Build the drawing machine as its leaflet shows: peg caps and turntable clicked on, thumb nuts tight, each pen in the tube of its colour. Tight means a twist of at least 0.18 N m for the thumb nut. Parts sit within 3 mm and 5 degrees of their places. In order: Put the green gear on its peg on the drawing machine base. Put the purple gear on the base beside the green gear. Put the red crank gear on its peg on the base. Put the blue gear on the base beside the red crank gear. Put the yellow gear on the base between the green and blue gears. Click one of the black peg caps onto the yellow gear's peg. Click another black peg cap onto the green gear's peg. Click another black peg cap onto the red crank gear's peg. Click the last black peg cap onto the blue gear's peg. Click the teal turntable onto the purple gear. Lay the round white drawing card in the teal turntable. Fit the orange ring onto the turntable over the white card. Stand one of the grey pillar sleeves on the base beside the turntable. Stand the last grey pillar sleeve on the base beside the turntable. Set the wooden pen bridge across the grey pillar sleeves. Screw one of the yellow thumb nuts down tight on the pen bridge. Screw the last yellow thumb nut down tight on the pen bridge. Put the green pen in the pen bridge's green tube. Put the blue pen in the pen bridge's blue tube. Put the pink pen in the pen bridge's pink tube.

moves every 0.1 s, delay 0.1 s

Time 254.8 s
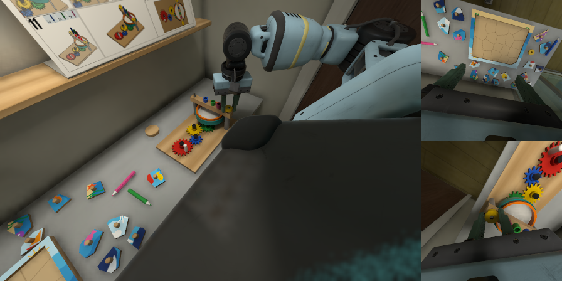C552 R516592357499600501400499500029e592538345 L391564233500600500442500419110e391541164 E445552

R500499500500519501500
R500499500500517500500
R500499500500517500500
R500499500500519500500
R500499500500531500500
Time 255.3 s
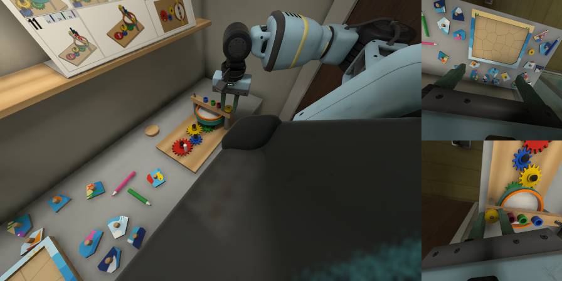C552 R516592357499600501405499530029e593537345 L391564233500600500442500419110e391541164 E445552

R500499500500545500500
R500499500500551500500
R500499500500548501500
R501499500500530501500
R501499500500511500500
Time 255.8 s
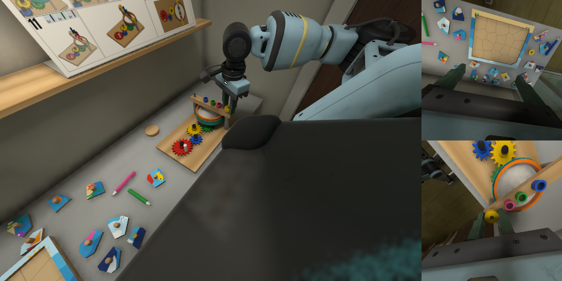C552 R516592357499600501454499589029e593537345 L391564233500600500442500419110e391541164 E445552

hold
hold
R501499500500499500514
R501499500500499500506
hold
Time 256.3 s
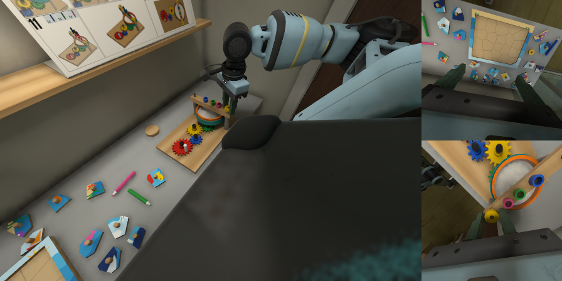C552 R516591357499600501455499589035e593537345 L391564233500600500442500419110e391541164 E445552

hold
R499500500500496500500
R500500500500478500500
R500500500501458500500
R500500500501448499500
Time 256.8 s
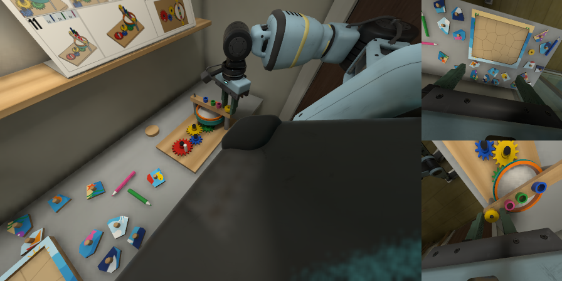C552 R516591357498600501429498570035e593536344 L391564233500600500442500419110e391541164 E445552

R500500500500447499500
R500501500500447500500
R500500500500446500500
R500500499500446500500
R500500500501447500500
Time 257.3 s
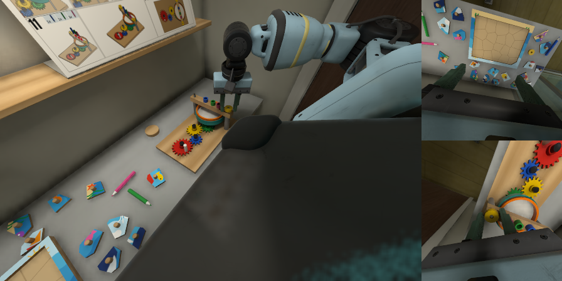C552 R516592357498600501403499477035e593536345 L391564233500600500442500419110e391541164 E445552

R500500500501447500500
R500500500500446499500
R500500500500446499500
R500500500501447500500
R500499500501447500500
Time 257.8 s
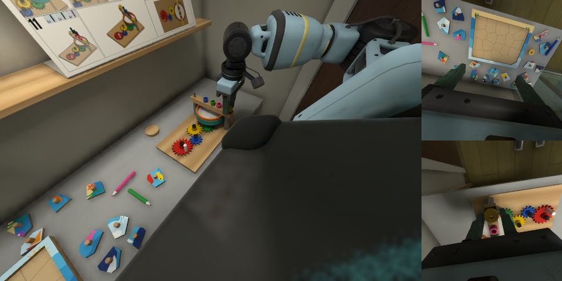C552 R516592357498600501477501403035e593536344 L391564233500600500442500419110e391541164 E445552

R500499500500447500500
R500500500500447500500
R500500500501447500500
R500500500501446500500
R500500500500447500500
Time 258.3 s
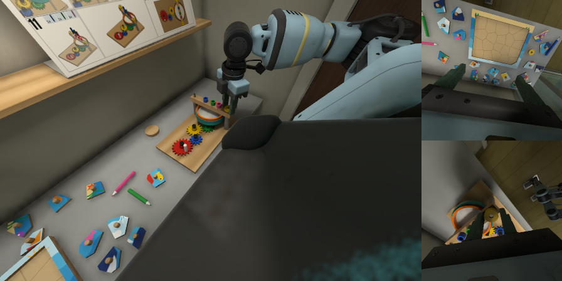C552 R516591357498600501570502428035e593536344 L391564233500600500442500419110e391541164 E445552

R500500500500447499500
R500500500501446500500
R500500500501447500500
R500500500501447500500
R500500500500447500500
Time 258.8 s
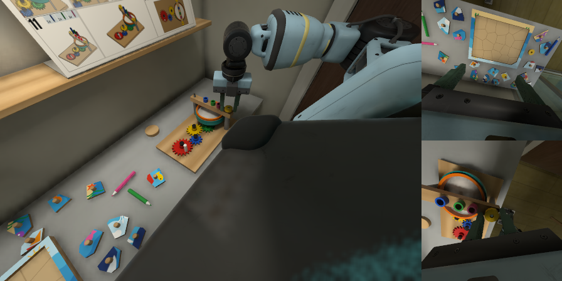C552 R516591357498600501598501521035e593536345 L391564233500600500442500419110e391541164 E445552

R500500500500447500500
R500500500500447500500
R500500500501451500500
R500500500501469500500
R500500500500489500500
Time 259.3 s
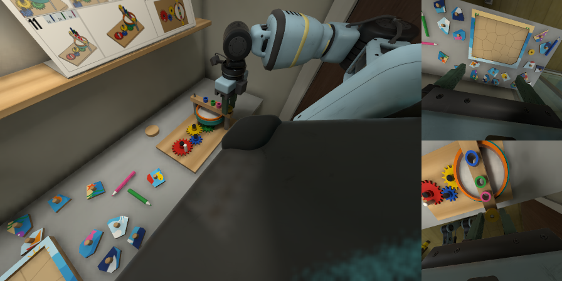C552 R516591357499600501556500583035e593536345 L391564233500600500442500419110e391541164 E445552

hold
R500500500500500500500
R500500500500500500465
R499500500
R498501500500504500500
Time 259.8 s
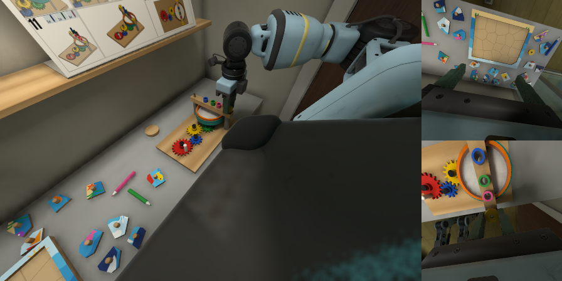C552 R516591357499600501555500584028e592537345 L391564233500600500442500419110e391541164 E445552

R498501500500522500500
R498501499500542500500
R499501499500552500500
R499501499499555500500
R499501499499555501500
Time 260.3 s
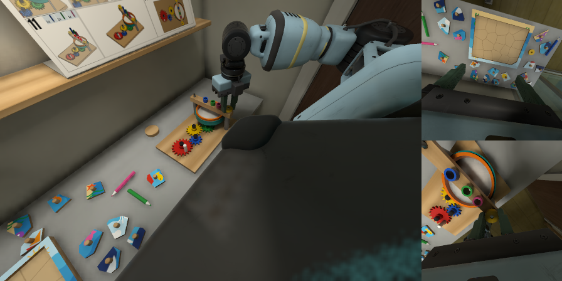C552 R516591357500600501596500526027e592538345 L391564233500600500442500419110e391541164 E445552

R498501498500554501500
R498501498500554501500
R498501499499554501500
R498501499499554501500e500504501
R497501499500554501500
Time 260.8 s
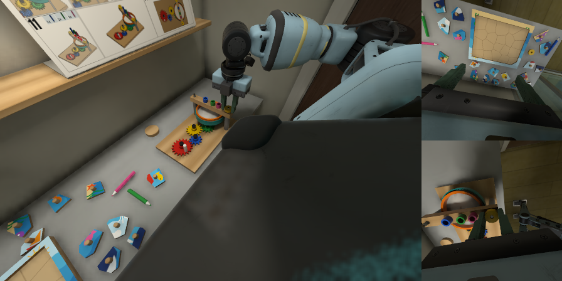C552 R516591357500600501567501426027e592538345 L391564233500600500442500419110e391541164 E445552

R497501499500554501500
R497501499500555501500
R497501499500554501500
R497501500500554501500
R497501500500554501500
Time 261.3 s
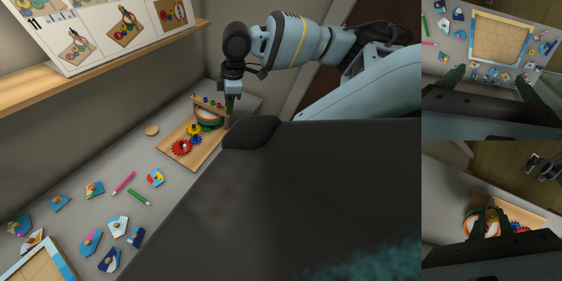C551 R516591357500600500473500404027e592538345 L391564233500600500442500419110e391541164 E445552

R497501500500554501500
R497501501500555501500
R497501501501554501500
R497501501501554501500
R497501501501554501500
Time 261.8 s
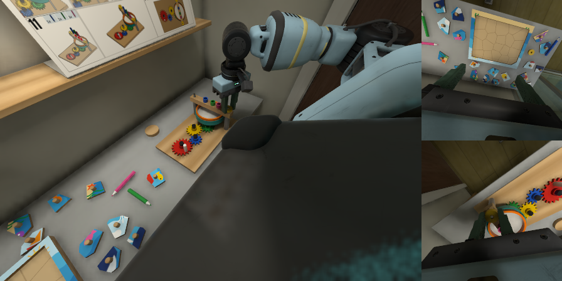C551 R516591357500600500407500462027e592538345 L391564233500600500442500419110e391541164 E445552

R498501501501554501500
R498501501501555501500
R498501501501555501500
R498501501500554501500
R498501501500554501500
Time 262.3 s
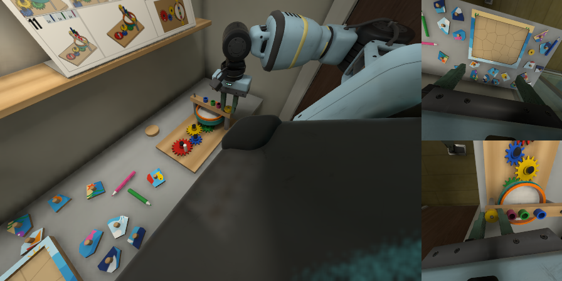C552 R516591357499600501419499558027e592538345 L391564233500600500442500419110e391541164 E445552

R499501501500550501500
R499501501500533500500
hold
hold
hold
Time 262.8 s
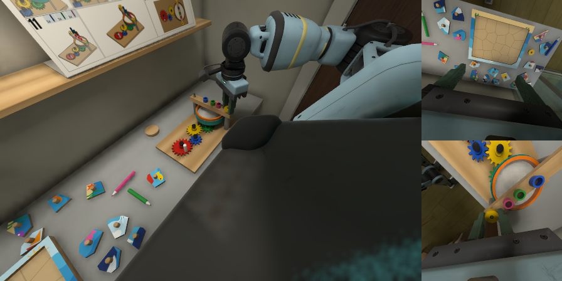C552 R515592357499600501455499589027e592538345 L391564233500600500442500419110e391541164 E445552

R499501501500500500515
R499501501500500500507
hold
hold
R501500499500488500500
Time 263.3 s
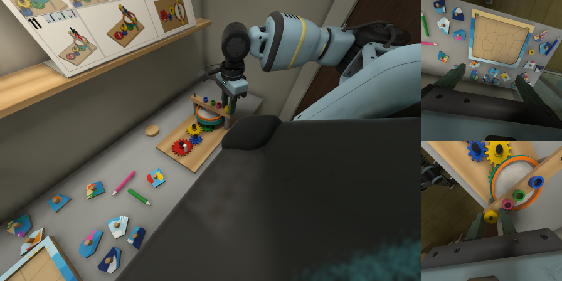C552 R515592357499600501453499588034e592539345 L391564233500600500442500419110e391541164 E445552

R500500500500467500500
R500500500500452500500
R500500500500447500500
R500500500500446500500
R500499500500447501500
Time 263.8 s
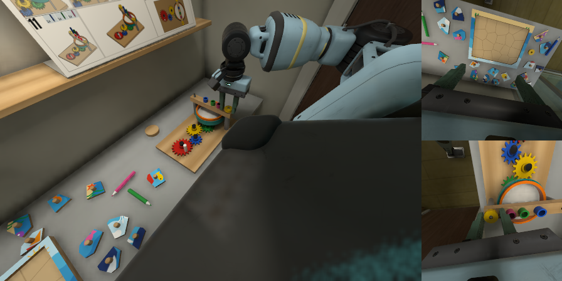C552 R515592357499600501404499527034e592538345 L391564233500600500442500419110e391541164 E445552

R500500500500447500500
R500500500500446500500
R500500500500446500500
R500500500500447500500
R500500499500447500500
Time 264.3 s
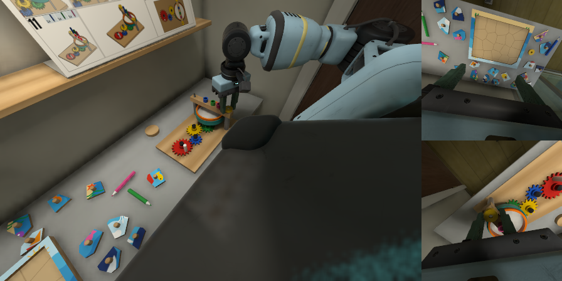C552 R515592357499600500426499433034e592538345 L391564233500600500442500419110e391541164 E445552

R500500500500447500500
R501500500500447500500
R500500500500447500500
R500500500501447500500
R500500500501447500500
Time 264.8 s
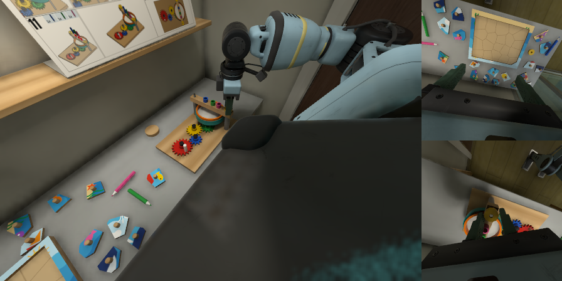C552 R515592357499600500527501404034e592538345 L391564233500600500442500419110e391541164 E445552

R500500500500447500500
R500500500500447500500
R500500500500447500500
R500500500500447500500
R500500500500447500500
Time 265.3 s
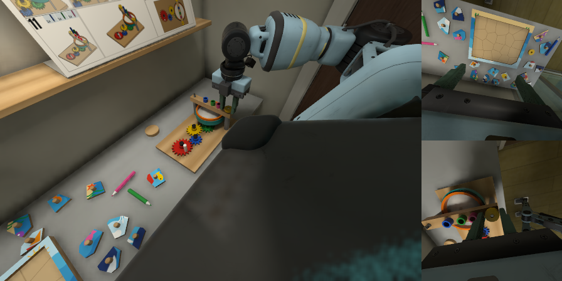C552 R515592357499600500592501461034e592539345 L391564233500600500442500419110e391541164 E445552

R500500500501447500500
R500500500501446500500
R500500500500447500500
R500500500500459500500
R500500500500480500500
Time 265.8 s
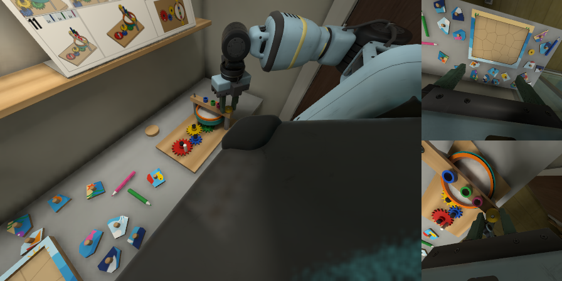C552 R515592357499600501586500551034e592538345 L391564233500600500442500419110e391541164 E445552

hold
hold
R500500501500501500466
R499500501500504501500
R499500501500521501500e500503500 Le500500501
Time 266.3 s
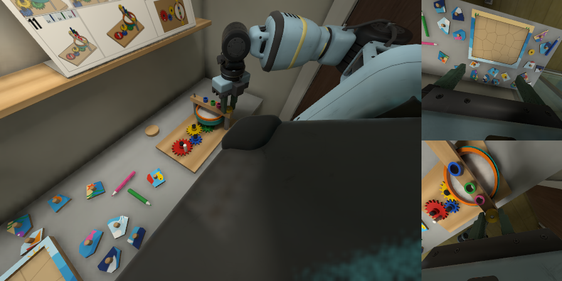C552 R515592357499600501587500550027e592538345 L391564233500600500442500419110e391541164 E445552

R500500500500499500500e500500500 Le500500499
Re499498500
hold
hold
hold
